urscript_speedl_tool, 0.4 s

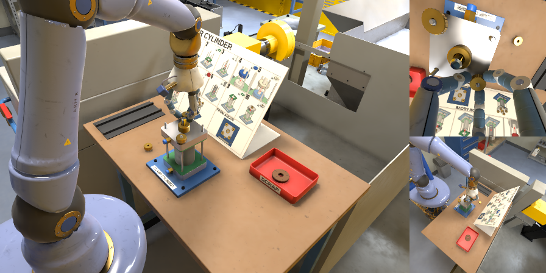R -38 483 684, 0 100 0, -42 0 91, 24, tips 0 -20 145, 18 8 145, -16 13 145. Base. Camera 646, 2 64 77, 100 -3 0

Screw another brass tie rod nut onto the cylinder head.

speedl(in_tool([0.000, 0.000, 0.000, 0.00, 0.00, -0.08]), a=5)
rq_move(206)
set_thumb([0.000, -0.004, -0.001])
set_index([0.002, 0.003, 0.000])
set_middle([-0.003, 0.001, 0.000])
set_base([0.000, 0.000, 0.000])
